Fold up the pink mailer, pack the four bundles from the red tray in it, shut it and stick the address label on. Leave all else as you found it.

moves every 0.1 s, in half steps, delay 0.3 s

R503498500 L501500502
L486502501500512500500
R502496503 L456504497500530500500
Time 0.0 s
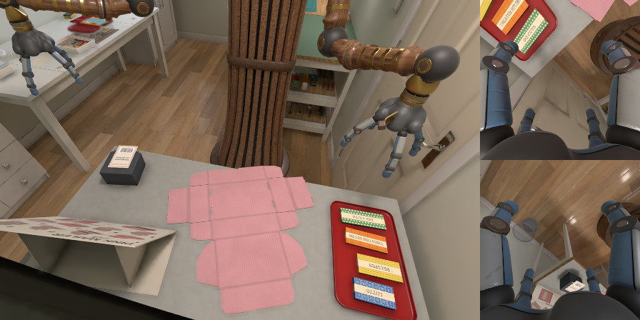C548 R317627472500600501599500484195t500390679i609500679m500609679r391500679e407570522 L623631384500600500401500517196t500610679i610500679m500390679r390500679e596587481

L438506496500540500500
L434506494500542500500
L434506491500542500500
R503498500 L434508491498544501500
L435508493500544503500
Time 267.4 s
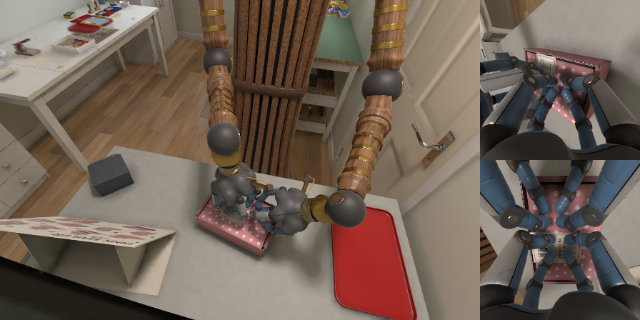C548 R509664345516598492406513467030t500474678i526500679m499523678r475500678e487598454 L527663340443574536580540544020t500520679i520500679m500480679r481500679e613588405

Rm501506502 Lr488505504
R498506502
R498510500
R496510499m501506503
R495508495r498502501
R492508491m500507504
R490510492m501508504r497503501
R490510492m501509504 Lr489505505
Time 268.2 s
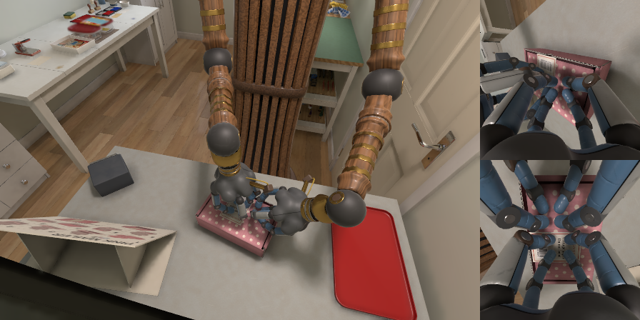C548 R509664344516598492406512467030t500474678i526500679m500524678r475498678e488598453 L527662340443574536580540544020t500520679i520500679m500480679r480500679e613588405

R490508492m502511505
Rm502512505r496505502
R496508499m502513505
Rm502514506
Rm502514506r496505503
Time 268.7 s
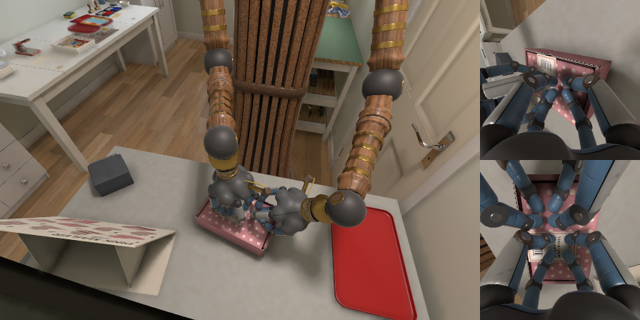C548 R507664342516598493406513468028t500474678i526500679m499522677r475498678e489597451 L527662340443574536580540544020t500520679i520500679m500480679r480500679e613588405

R496506501t500497500i504500500m503519506r492505503 L500502502
R493492506t500494500i506500500m503523506r488505503 L504490499
R491476514496498503500m502523505r487505502 L507478496502500498500r488505504
R499468525490490512500m500518503r494500500 L516484488504502497500r491504503
R509468533484480522500m499499499r501497499 L521498483505502497500r499500500
R516478537481476528500m498489497r504496499 L514514489r506497498
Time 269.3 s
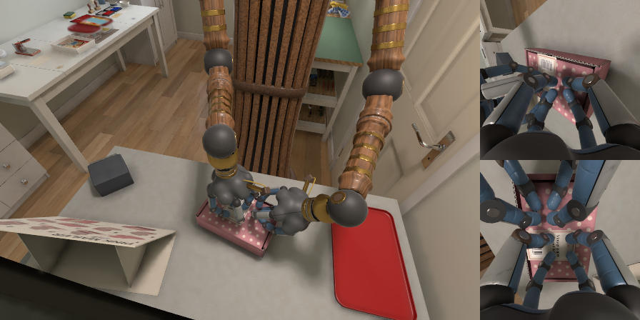C548 R506662343515599492406511467052t500469678i530500679m502540682r466504680e488598453 L528660339443574536580540544020t500520679i520500679m500480679r473503682e614588405

R518484537480474531500m499487496 L506522499502500500500r506497497
R520488535480474531500 L499516504r504498498
R520490535480476531500m500496499 L497508505
R520494535480476531500
R519496533478474531500 Lr496503502
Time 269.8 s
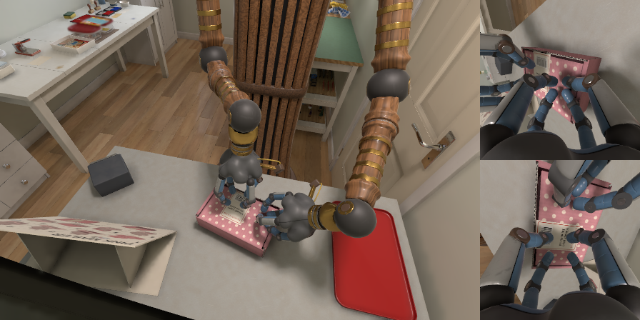C548 R509656351493597475417481448046t500468678i532500679m500534679r467500679e481600467 L531663336445574539581538545020t500520679i520500679m500480679r482498678e614586400

R521500530478474531500 Lr495504503
R522506528480474531500 Lr494504503
R522514526480474531500 Lr494504503
R521520524478474531500 Lr494505503
R523524522478476531500 Lr493505503
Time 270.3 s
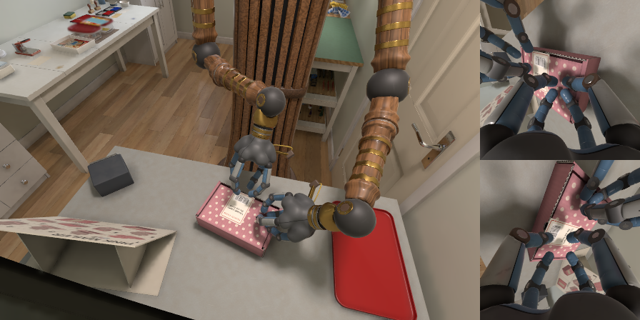C548 R515655358475585453441448438045t500468678i532500679m500532679r468500679e473601478 L531663336445574538581538545020t500520679i520500679m500480679r483498678e614586401

R521526520481478528500
R513516514487484517500 Lr493505503
Lr492505503
Lr492506503
Lr491506503
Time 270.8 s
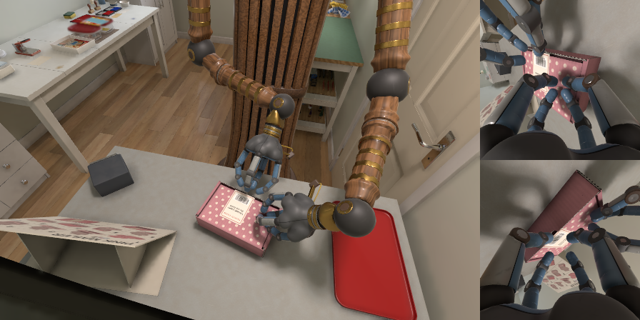C548 R520660363467567434471426439045t500468678i532500679m500532679r468500679e469601482 L531663336445574538581538545020t500520679i520500679m500480679r483499678e614586401

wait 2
Rt500511501i498500500m500503500r498500500 Lr490506504
hold
Rt500510500 Lr490506504
Lr490506504
Lr489506504
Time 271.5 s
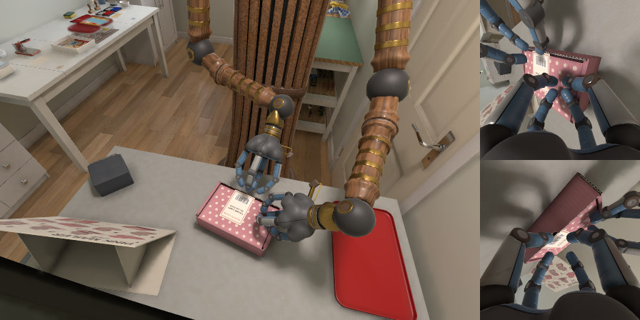C548 R520660363468567433471426440040t500474679i531500679m500533679r467500679e469601482 L531663336445574538581538544020t500520679i520500679m500480679r482499678e614586401

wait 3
Lr488506504
hold
hold
R498506498 Lr488507504
R497514495
R494516493 Lr488507504
R495512495 Lr487507504
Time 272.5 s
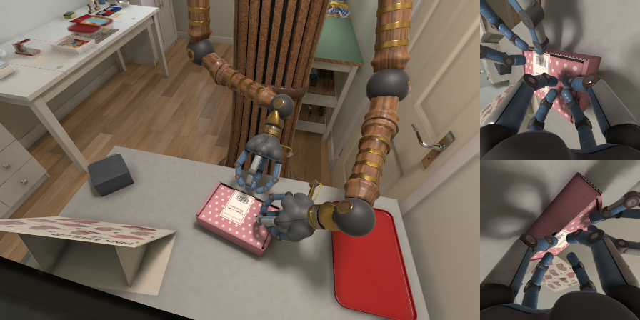C548 R520660363468567433471426440035t500480679i530500679m500535679r466500679e469601482 L531662336445574538581538544020t500520679i520500679m500480679r481500679e614586401

R495506495
R494502493
R494500493
R495500495 Lr487506505
R497500495
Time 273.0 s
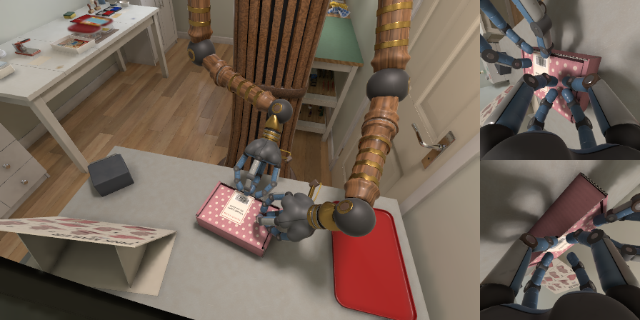C548 R519663360468567433471426440035t500480679i530500679m500535679r466500679e470601481 L531662336445574538581538544020t500520679i520500679m500480679r481500678e614586401

R497500495
hold
hold
R496498499
R495496497 Lr487506505
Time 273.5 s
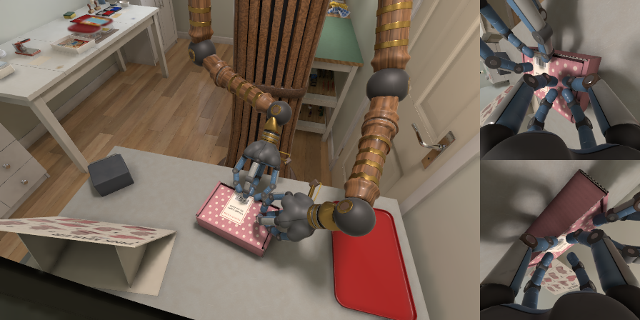C548 R518664359468567433471426439035t500480679i530500679m500535679r466500679e470601481 L531662336445574538581538544020t500520679i520500679m500480679r481500679e614586401

R496494499t500499500
R496494499
R496494499
R498492498t500501500
R498490498t500504499
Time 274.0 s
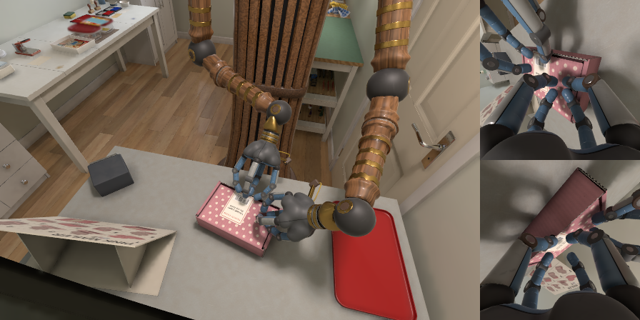C548 R518663358468567433471426440036t500479679i530500679m500535679r466500679e470601481 L531662336445574538581538544020t500520679i520500679m500480679r481500679e614586401

R498490498t500507498 Lr486506505
R498490498t500511495
R498490498t500514493
Rt500515492 Lr486506505
Rt500512493
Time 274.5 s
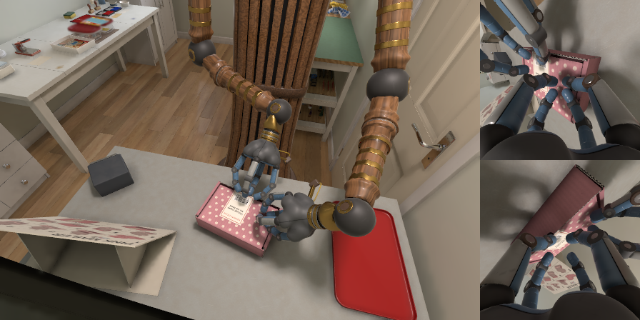C548 R517661358468567434471426439037t500478680i530500679m500535679r466500679e470601481 L531662336445574538581538544020t500520679i520500679m500480679r481500679e614586401

Rt500506496
Rt500498500 Lr485506505
Rt500490504
R502494498t500483507
R501492494500500500500t500480508
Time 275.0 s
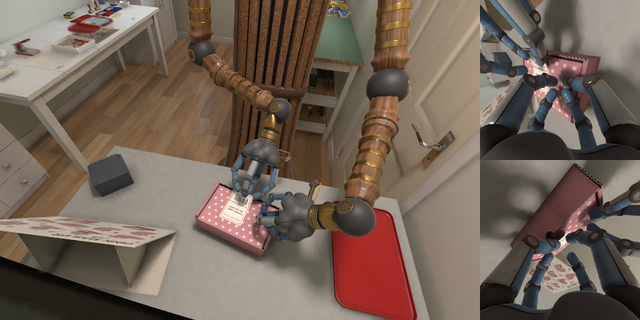C548 R517660358468567434471426439028t500488675i530500679m500535679r466500679e470601481 L531662336445574538581538545020t500520679i520500679m500480679r481500679e614586401

R498492492t500486506
R496492493t500498502
R494492493t500510497
R494492491t500523491
R493492487t500529486
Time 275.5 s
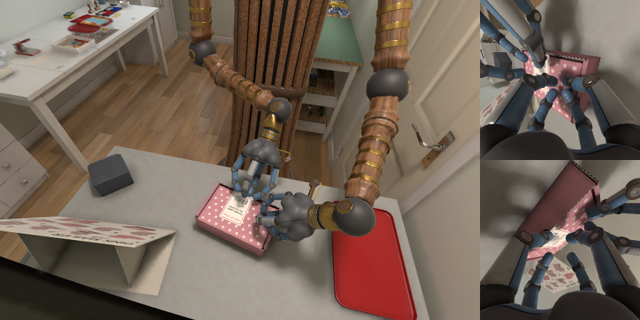C548 R517659356468567434471426439050t500465685i530500679m500535679r466500679e471601481 L531662336445574538581538544020t500520679i520500679m500480679r481500679e614586401

R495492487t500529483
R495494487t500520487 Lr487507505
R496496489t500501499
Rt500484510
R498498500t500480512
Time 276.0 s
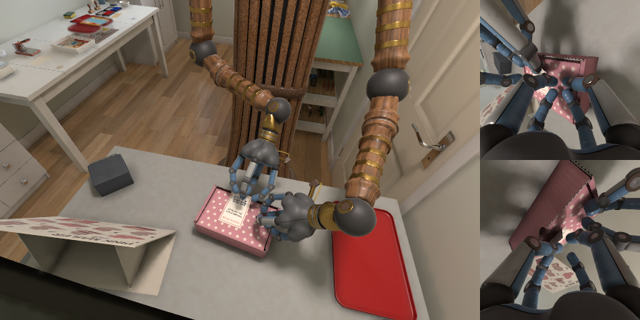C548 R515657353468567434471426439014t500502666i530500679m500535679r466500679e472601480 L531662336445574538581538545020t500520679i520500679m500480679r480499679e614586401

Rt500486508
Rt500495502
R499498504t500500499
R504498518t500501499 Lr487508505
R509500531t500497502
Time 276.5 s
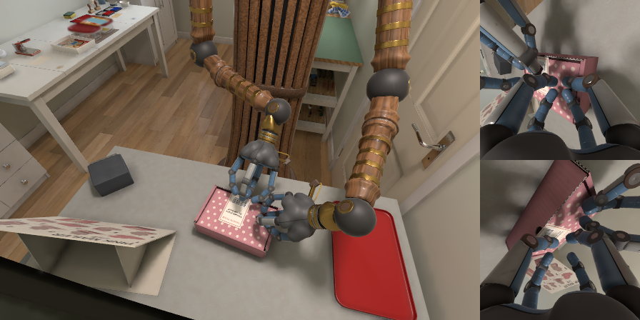C548 R515657352468567434471426439033t500482678i530500679m500535679r466500679e472601479 L531662336445574538581538544020t500520679i520500679m500480679r480499679e614586401

R509506535500496500500t500497502e477498509
R507516533500492500500
R501526526500490500500
R497530515500488500500
R495528507
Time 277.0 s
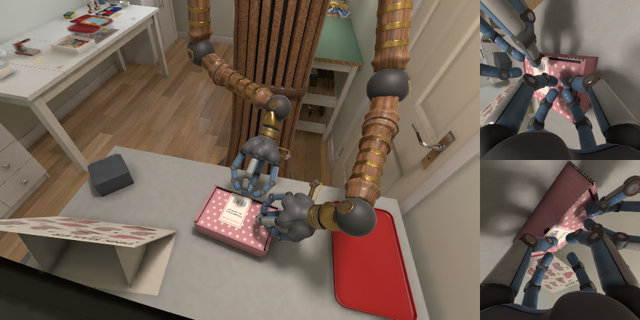C548 R517658359470567433473426438035t500481679i530500679m500535679r466500679e467601482 L531662336445574538581538544020t500520679i520500679m500480679r480500679e614586401

R496520501 Lr488508504
R498510498
hold
hold
hold
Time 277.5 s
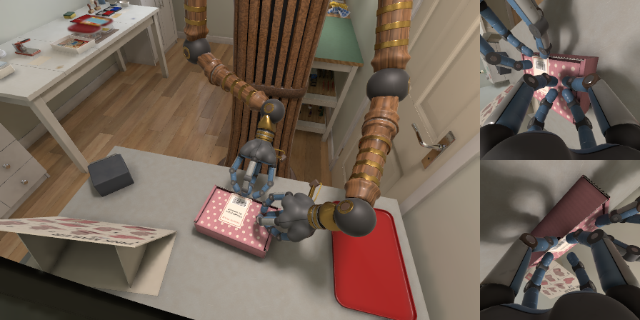C548 R517665360473567431476426437035t500480679i530500679m500535679r466500679e465600484 L531662336445574538581538545020t500520679i520500679m500480679r480500679e614586401

hold
hold
hold
hold
Lr488509504
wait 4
R498500500
R497498496
R499498494
R499500494
R498500492
R498498492
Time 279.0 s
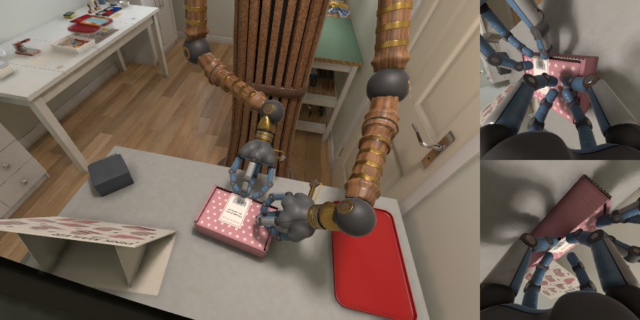C548 R516664359473567431476426437035t500480679i530500679m500535679r466500679e465600483 L531662336445574538581538544020t500520679i520500679m500480679r480500679e614586401

R501498494500498500500
R499500494
R499500494t500501500 Lr489508504
Rt500502500
hold
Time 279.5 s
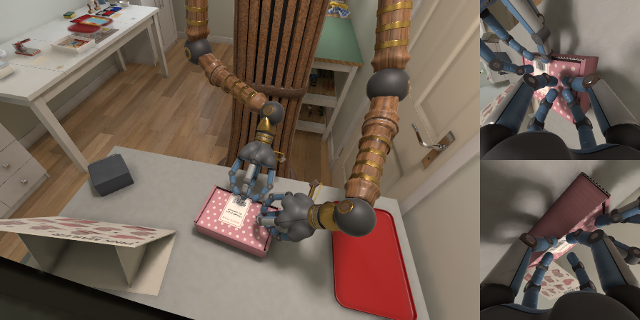C548 R516665358473568431476426437036t500480679i530500679m500535679r466500679e466600483 L531662336445574538581538544020t500520679i520500679m500480679r480500679e614586400

Rt500503499
R499500496496500499500
R499498496492500502500 Lr490508504
R499494496489500504500t500503498
R500490498487500505500
R500490500487500505500t500505497
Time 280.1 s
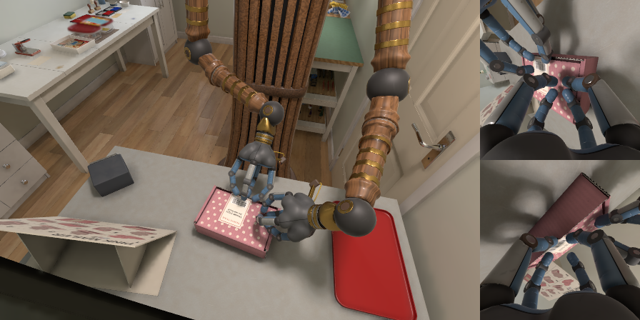C548 R516665358473567431476426437035t500480679i530500679m500535679r466500679e466600483 L531662336445574538581538544020t500520679i520500679m500480679r480500679e614586400

R500490502485500505500
R499492506483500506500t500499501
R499492504481500506500t500497502
R501492504481500506500
R501492504483500506500
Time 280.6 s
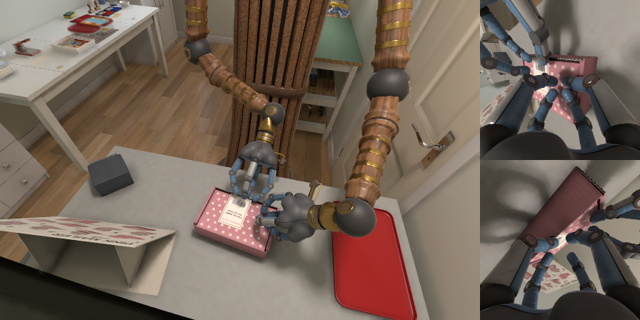C548 R516662357470557424480418446032t500484677i530500679m500535679r466500679e465600484 L531662336445574538581538544020t500520679i520500679m500480679r481500679e614586400

R500492502485500507500
R500496502491500504500
R500498502
hold
hold
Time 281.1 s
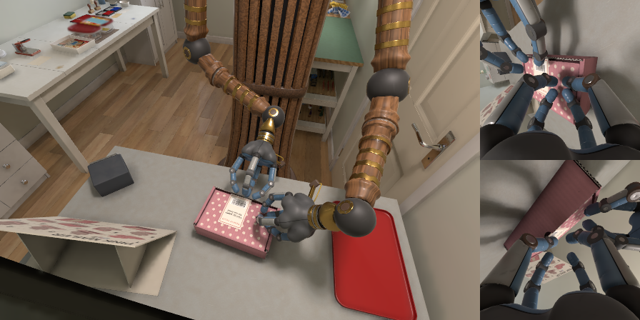C548 R516660357468543416485410459035t500481679i530500679m500535679r466500679e465600484 L531662336445574538581538544020t500520679i520500679m500480679r481500679e614586400

R502500512502500500500 L497494507
R504500520506500499500 L495482503
R501502516515500495500 L484482493502498500500r491506503
R497504507525500491500 L472486483500494500500r495503501
R498506500528498488500 L463490479498492502500r502497499
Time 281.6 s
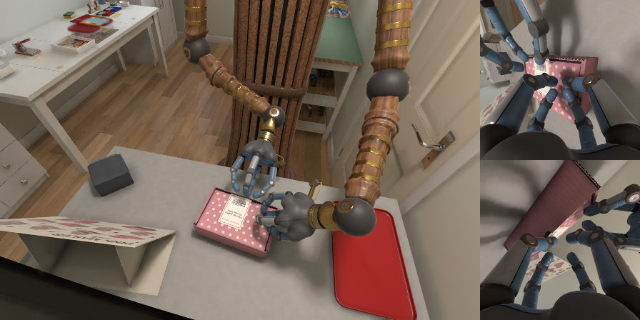C548 R517660359468545417484411458035t500481679i530500679m500535679r466500679e464600484 L531661336445574539581537545020t500520679i520500679m500480679r475505681e614586400

R498506498528498488500 L461494478496490503500r508493497
R498506498528500488500 L460500476496488501500r509493497
R498506498528500488500 L463502477496490501500
R497508496529498490500 L477510487
R497506495527498490500 L493518495
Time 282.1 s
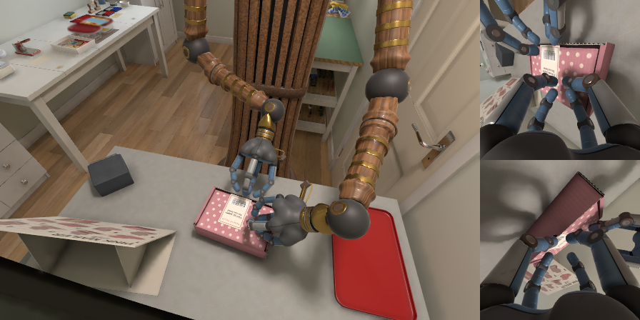C548 R517663360474567430477426437035t500481679i530500679m500535679r466500679e465600485 L521659330441574533577539550020t500520679i520500679m500480679r477502680e610584396

R499502496517500492500 L500522500498498500500
L500520502
L499514506r498500501
Lt500502501r495501502
R497500496 L497508505500500500500r494503502
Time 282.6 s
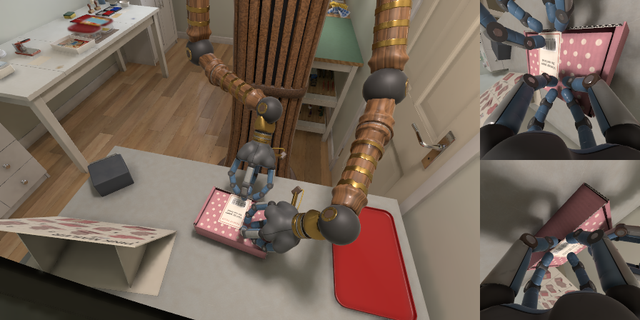C548 R517664359480580444473440425035t500481679i530500679m500535679r466500679e468601482 L518663327440574531576540552018t500518678i520500679m500480679r484499677e607583394

R496500493 Lt500504502r493504503
R496500491 Lt500505502r492504504
R494500491r499501500 Lr492505504
R496502489r498504500 Lt500506503r491505505
R496502489r498507500 Lt500506503r490505505
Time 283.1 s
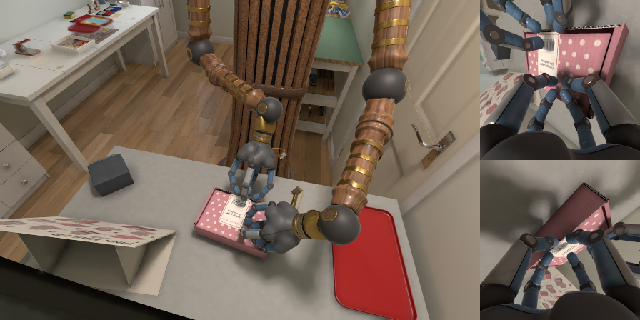C548 R517664358479580444473440425035t500481679i530500679m500535679r466498679e469601481 L519663327440574531576540552017t500517677i520500679m500480679r484498676e607583394

R494502489r498505501 Lt500507503r489505505
R495500495r500500501 Lt500507503r488505505
R498498498r501497500 L499508506t500507504r487505506
R498500498 Lt500507504r486505506
R498500498t500501499 Lt500508504
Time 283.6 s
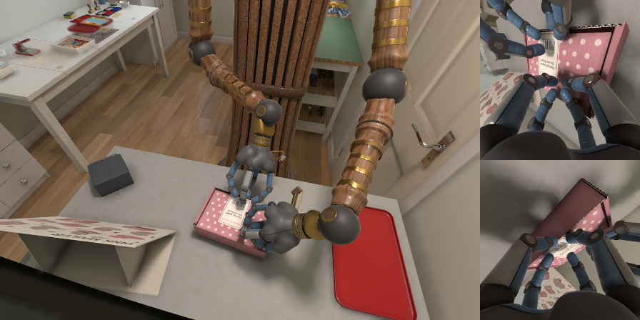C548 R516665355480580444473440425036t500480679i530500679m500535679r464503679e470601480 L518663327440574531576540552018t500518678i520500679m500480679r484499677e607583394

Rt500502499 Lr485506506
Lr484506507
R498500498t500503499 Lt500509504r483506507
R497498496t500504498
R497498495t500505498 Lt500509504r482506507
R497498495 Lr481506507
R497494496491500504500t500507498
R498492498483500506500t500508497 Lt500509504r480506508
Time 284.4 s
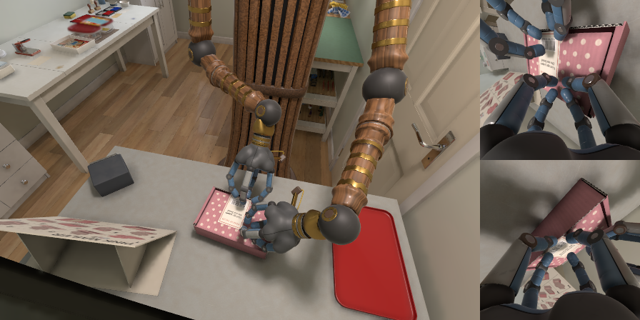C548 R516664355480580444473441424036t500479679i530500679m500535679r465500679e470601480 L518663327440574530575540552019t500519678i520500679m500480679r484499677e607583394

R500492500479500506500t500510496 Lr480507508
R500490500479500506500t500512494
R502490500477502509500t500513493e484498503 Lr479507508
R502492502475502509500t500514491
R502492502473500510500t500513491 Lr480509507
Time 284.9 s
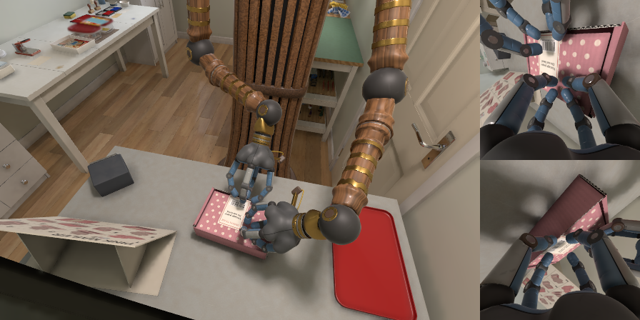C548 R515663355477572435476431432037t500479680i530500679m500535679r465500679e468601483 L518662327440574530575541552020t500520679i520500679m500480679r482499678e607583394

R499496506475500509500t500499500
R502496508475500509500t500491506 Lt500506503r480510507
R501498506475500509500t500490506
R499498504475500509500t500493504
R501498504475498509500 Lt500505502r480511506
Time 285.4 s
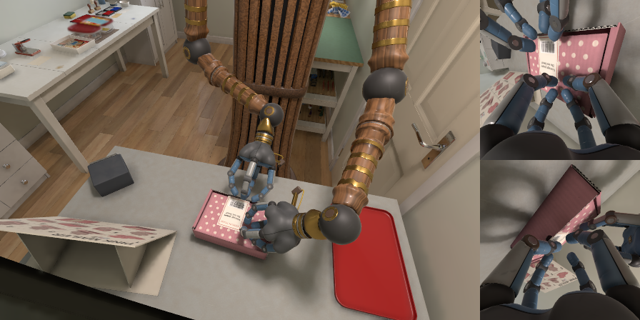C548 R516661355471554421482416449028t500487675i530500679m500535679r465500679e465600483 L518662326440574530575541552022t500521680i520500679m500480679r481498679e607583394

R501500504475498509500
R501500504477500507500 Lr479512506
R501498504485500505500
Lt500504502
Lr479513507
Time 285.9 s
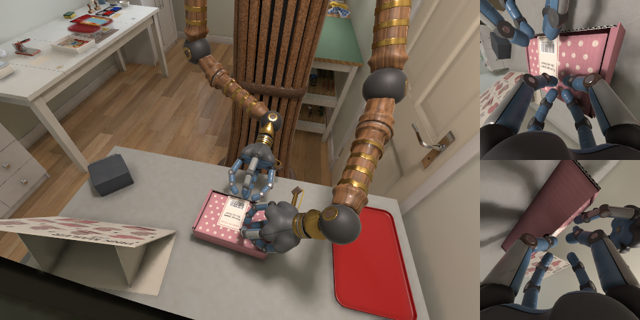C548 R516660356468532411489405470035t500480679i530500679m500535679r465500679e466600483 L518662327440574530576541551021t500521679i520500679m500480679r481498678e607583394

R500500500
R500500500502500500500
R499498504515498495500 Lt500503501r479514507
R499498506527496490500
R497500507532496489500 Lr479515507
R495502505534496489500 Lt500502501
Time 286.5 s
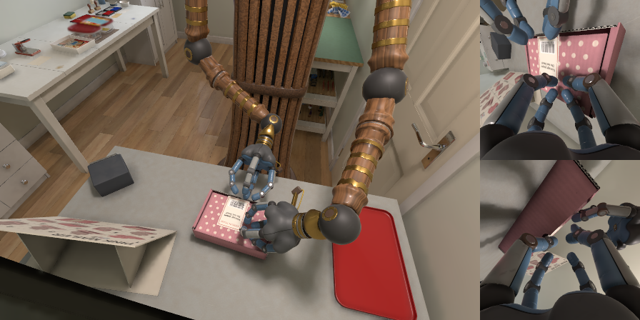C548 R516660356468531411490405470035t500480679i530500679m500535679r465500679e465600484 L518662327440574530576541551021t500521679i520500679m500480679r481498678e607583394

R495506503534494487500
R492508502530494488500 Lr479515507
R494506499523496491500 Lt500501501r479516507
R495502495513498495500
R496500491
